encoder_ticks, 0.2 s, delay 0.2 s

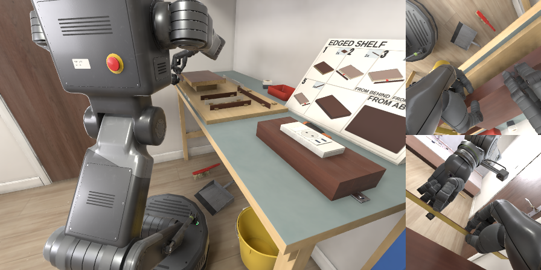R joints 79 4 -60 32 -67 96 90, 538 13 954, -15 26 -95, -47 83 30, 0, tips 15 38 124, 25 51 125, 3 50 125, -10 43 56, -22 42 51. L joints 72 36 -81 115 62 -54 -162, 464 -35 944, 45 -87 -20, 10 -18 98, 7, tips 18 -31 106, 18 -61 108, 6 -43 68, -10 -40 61, -21 -40 55. Torso joints 287. Base. Camera -513 -380 1147, 85 20 -49, 22 -98 -3
2952,2089,1364,2417,1288,3146,3072,0,15,38,124,25,51,125,3,50,125,-10,43,56,-22,42,51,2867,2454,1126,3353,2748,1434,208,7,18,-31,106,18,-61,108,6,-43,68,-10,-40,61,-21,-40,55,287,0,0,2048

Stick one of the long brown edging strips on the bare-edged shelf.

2951,2090,1364,2419,1288,3145,3073,0,18,56,117,23,45,123,5,43,121,-10,43,56,-21,41,51,2868,2454,1126,3353,2749,1434,208,4,18,-32,106,18,-60,107,6,-44,67,-10,-40,60,-21,-40,54,287,0,0,2048
